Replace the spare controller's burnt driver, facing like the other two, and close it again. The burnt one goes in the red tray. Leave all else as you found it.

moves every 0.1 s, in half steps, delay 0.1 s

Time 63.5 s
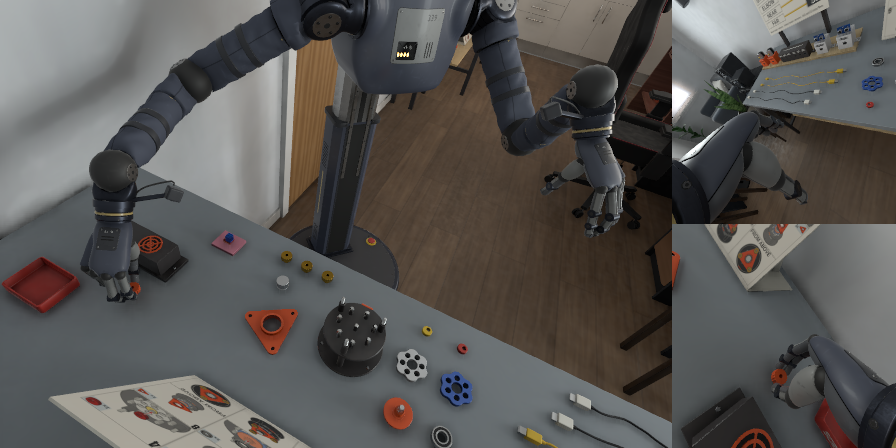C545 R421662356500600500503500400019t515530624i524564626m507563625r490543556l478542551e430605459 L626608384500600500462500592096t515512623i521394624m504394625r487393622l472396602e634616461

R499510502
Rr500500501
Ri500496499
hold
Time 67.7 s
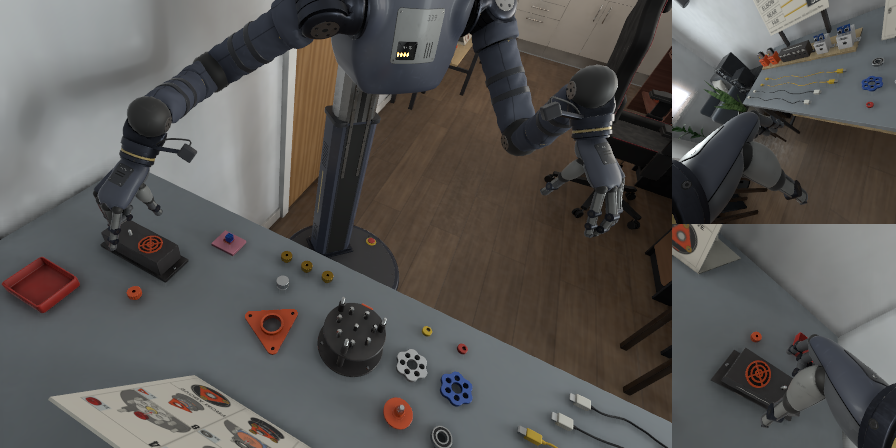C545 R417649383500600500455500411064t515492624i515598625m506543574r490540566l479539559e435610485 L626608384500600500462500592096t515512623i521394624m504394625r487393622l472396602e634616461

R500534500i500494500
R500530500
R499524502t500498499
R499514502t500503500i500490500m500500499r500500499l500500499
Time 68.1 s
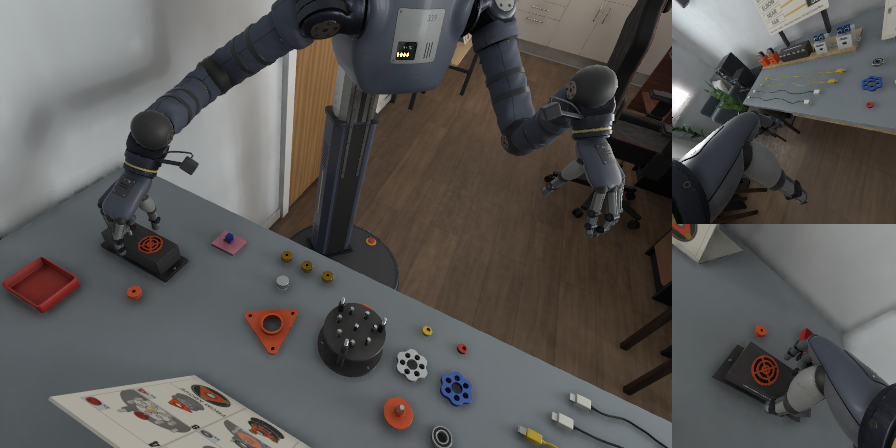C545 R416656383500600500455500411049t515503625i515590625m506544574r490540566l479539559e437612485 L626608384500600500462500592096t515512623i521394624m504394625r487393622l472396602e634616461

Rt500499499i500499500m500500501r499500500l500500501
Rt500509500i500490500m500500499r500500499l500500499
Rt500499499i500505500m500500501r500500501l500500501
Rt500501500i500498500
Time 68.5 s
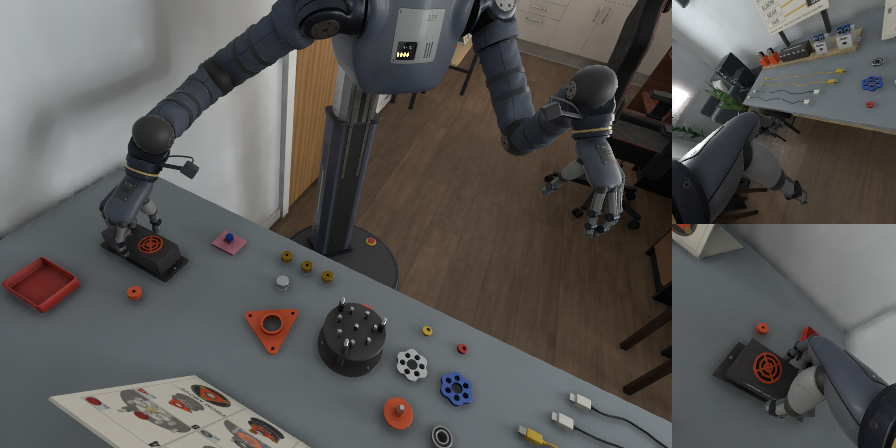C545 R416657383500600500455500411042t515507625i515583625m506544574r490540566l479539559e437612485 L626608384500600500462500592096t515512623i521394624m504394625r487393622l472396602e634616461

Rt500506500i500495500
Rt500511500i500496500
Ri500495500
Rt500500499i500496500m500500499r500500499
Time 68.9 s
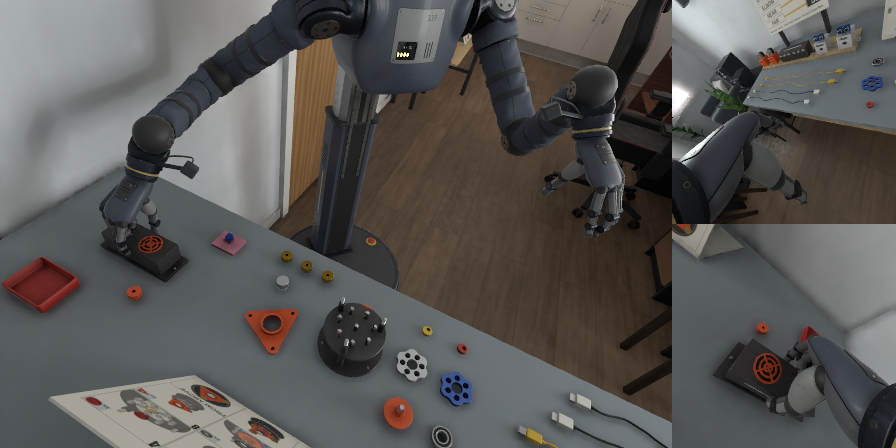C545 R416657383500600500455500411036t515512625i515582626m506544575r490540566l479539560e437612485 L626608384500600500462500592096t515512623i521394624m504394625r487393622l472396602e634616461

Rt501509499i502483498m500500497r500500497l500500498
Rt502521497i503473495l501500497
Rt502527496i503471494m500500497r500500497
R502498501t502530494i503470492m500500497r500500497l501501497
R502490501t502531494m500500497r500500497
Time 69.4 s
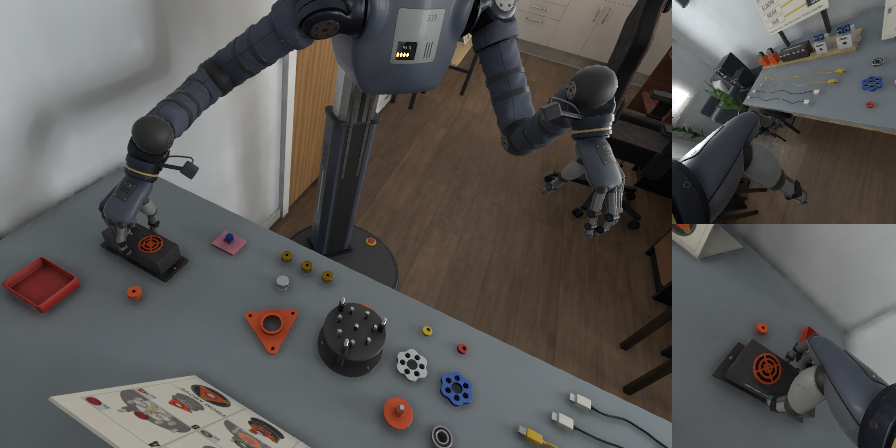C545 R416657383500600500455500411034t515512624i515579625m506544570r490540562l479540556e437612485 L626608384500600500462500592096t515512623i521394624m504394625r487393622l472396602e634616461

R502478501t502530494m500500497r500500497l500500498
R502462501m500500497r500500497l500500498e487484502
R500452500e483480500
R501442504m500500497r500501497l500501498
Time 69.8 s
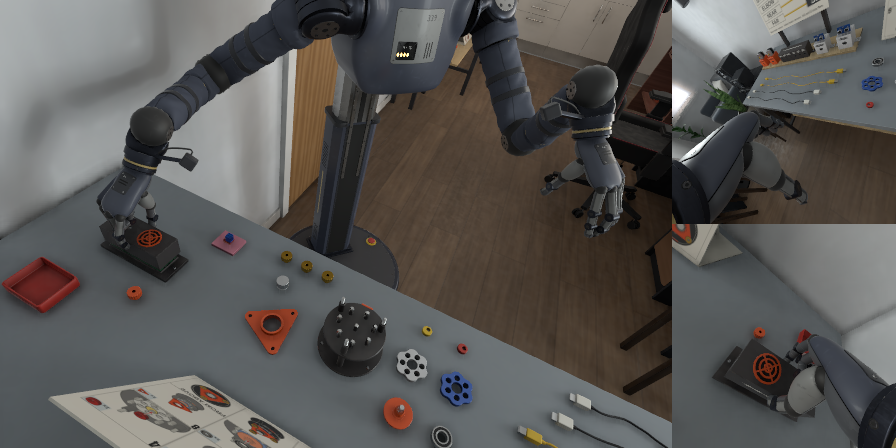C545 R416648383500600500455500411034t515512624i515578625m506544567r490540559l479540554e435610485 L626608384500600500462500592096t515512623i521394624m504394625r487393622l472396602e634616461

R504436514
R511452542t502529494m500500497l500501498
R518476572
R523492588i503471493m500501498r499501499
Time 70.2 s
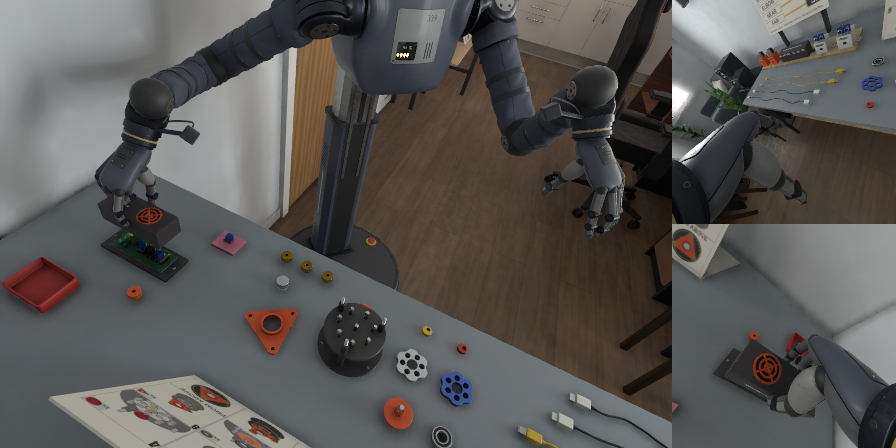C545 R419639394499600500455499411034t515512624i515578625m506544564r490541557l478541552e436608493 L626609384500600500462500592096t515512623i521394624m504394625r487393622l472396602e634616461

R525502589e548508582
R520520572t502528495i502472493l500501499e563526564
R514540551t502527495r500501499e558528545
R507554528501500498500
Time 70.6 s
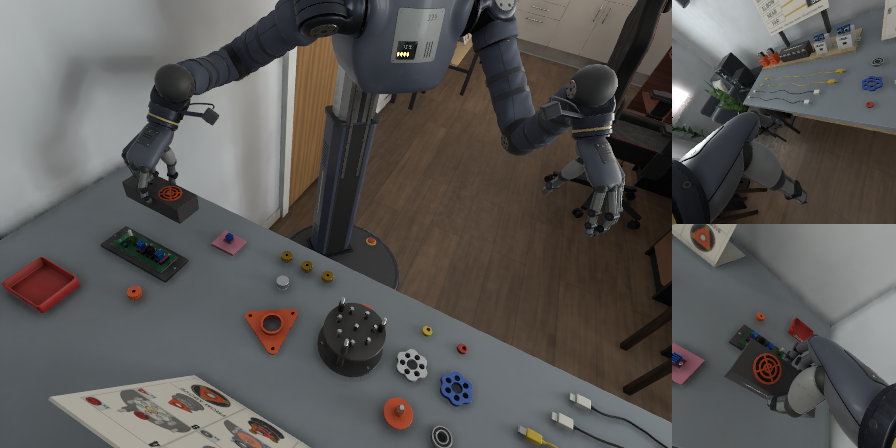C545 R423645409500600499455499411035t515512624i513578625m506545563r490542556l478542551e448612507 L626609384500600500462500592096t515512623i521394624m504394625r487393622l472396602e634616461

R501558509t502526496i504475495r500501499
R499552502t501524496i504476495
R500544500t501523496i504477495r500501500
R502534501
